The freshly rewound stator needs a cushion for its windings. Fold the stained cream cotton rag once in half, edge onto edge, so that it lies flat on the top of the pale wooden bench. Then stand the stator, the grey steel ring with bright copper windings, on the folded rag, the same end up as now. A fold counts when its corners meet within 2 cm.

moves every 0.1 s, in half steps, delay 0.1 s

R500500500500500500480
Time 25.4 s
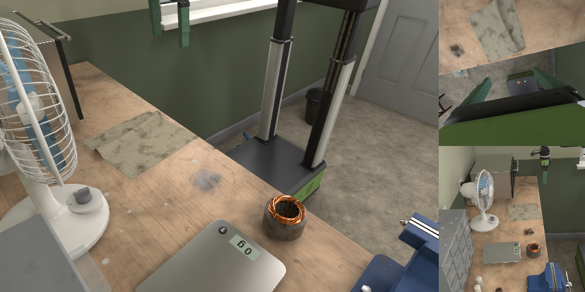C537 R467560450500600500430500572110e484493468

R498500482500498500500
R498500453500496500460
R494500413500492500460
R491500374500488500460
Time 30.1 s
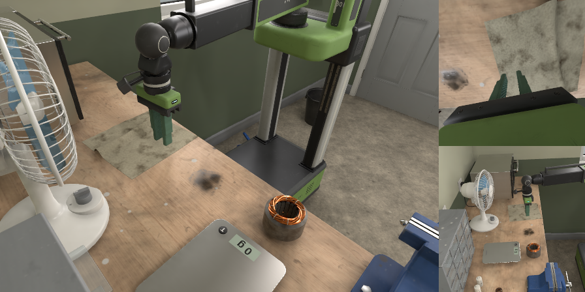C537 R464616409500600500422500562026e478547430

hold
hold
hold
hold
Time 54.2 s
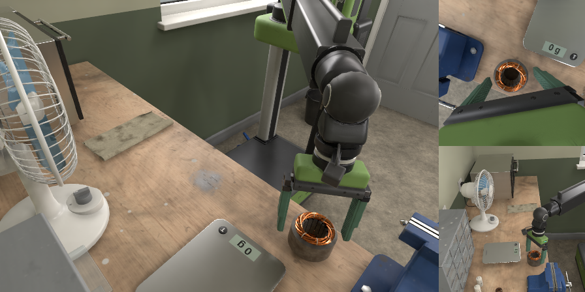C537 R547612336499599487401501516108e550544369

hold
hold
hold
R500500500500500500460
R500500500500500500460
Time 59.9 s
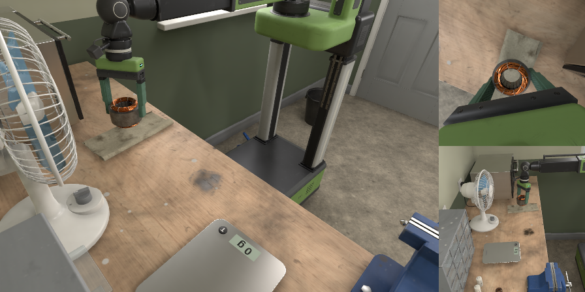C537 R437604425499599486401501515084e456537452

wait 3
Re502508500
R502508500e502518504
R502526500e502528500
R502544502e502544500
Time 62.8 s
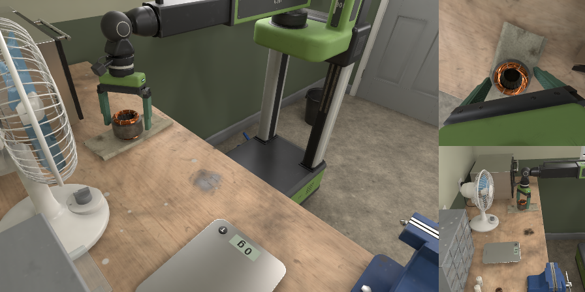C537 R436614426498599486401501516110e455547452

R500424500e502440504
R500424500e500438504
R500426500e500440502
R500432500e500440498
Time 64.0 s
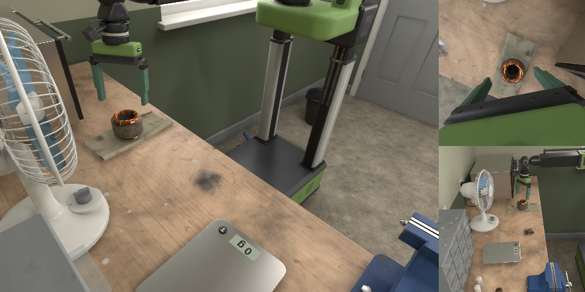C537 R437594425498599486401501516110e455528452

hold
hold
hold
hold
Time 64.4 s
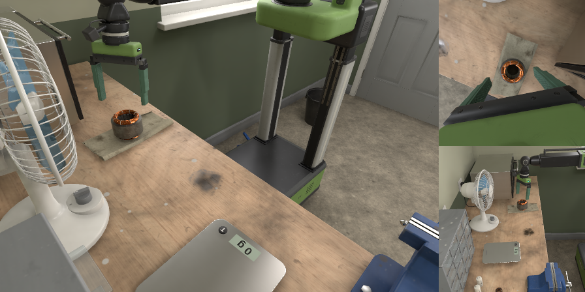C537 R437594425498599486401501516110e455528452

done
